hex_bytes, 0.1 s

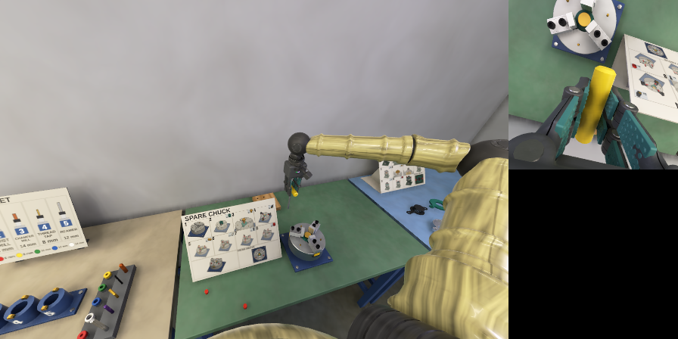R 170 519 595, -1 100 0, -96 -1 -27, 20. Base. Camera 833, 0 57 82, 100 0 0

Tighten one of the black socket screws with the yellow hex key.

8DC84282E818806602FFF800800800
